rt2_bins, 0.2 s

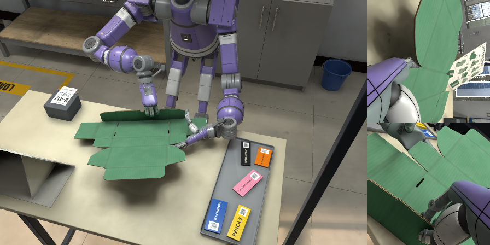R 474 -28 862, -1 1 -100, 90 43 0, 0, tips 18 39 124, 27 52 125, 5 50 124, -12 49 121. L 577 98 911, -21 -96 20, -83 28 48, 96, tips 15 36 106, 21 -129 107, 4 -130 108, -12 -131 105. Base. Camera 1414 398 1916, -64 -20 -74, -28 96 -2

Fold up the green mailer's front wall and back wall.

0 120 126 129 136 104 127 255 128 128 128 128 131 130 128 128 128 128 128 128 128 128 128 128 128 128 0 128 128 128 128 128 128 128 128 128 128 128 128 128 128 128
